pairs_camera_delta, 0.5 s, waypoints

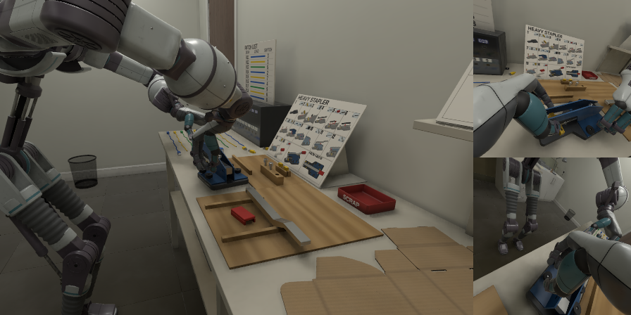R -96 26 981, 3 95 30, -71 -19 68, 34, tips 22 31 153, 34 85 154, 9 85 154. L -137 -68 1164, 21 88 -43, -95 9 -29, 17, tips 21 -32 153, 23 -84 155, 9 -55 93. Camera 385, 0 -96 -30

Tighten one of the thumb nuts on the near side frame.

R: position x=+3 y=+7 z=+4 grip=+2 thumb thumb_x=+0 thumb_y=-2 thumb_z=+0 index index_x=-1 index_y=+1 index_z=+0 middle middle_x=+0 middle_y=+0 middle_z=+0 | L: position x=+0 y=+1 z=+1 rotation rx=+0.0 ry=+0.0 rz=+0.1 grip=+1 thumb thumb_x=+0 thumb_y=+0 thumb_z=+0 index index_x=+0 index_y=+0 index_z=+0 middle middle_x=+0 middle_y=+0 middle_z=+0
